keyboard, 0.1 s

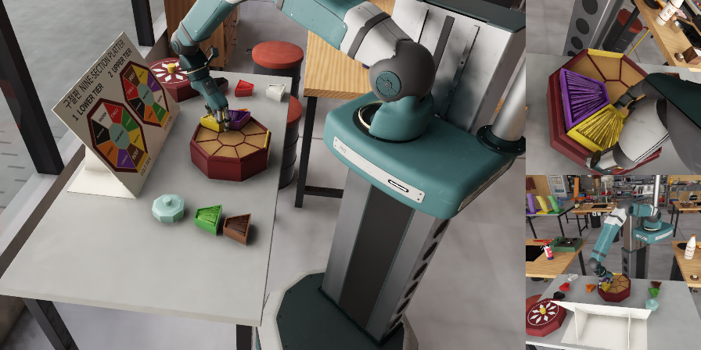R -109 698 1024, 0 98 20, 61 16 -78, 48, tips 15 3 124, 15 89 125, 6 44 73. Base. Camera 793, 2 67 75, 100 -3 0

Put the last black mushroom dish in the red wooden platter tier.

> r4 x1 middle 0 0 1
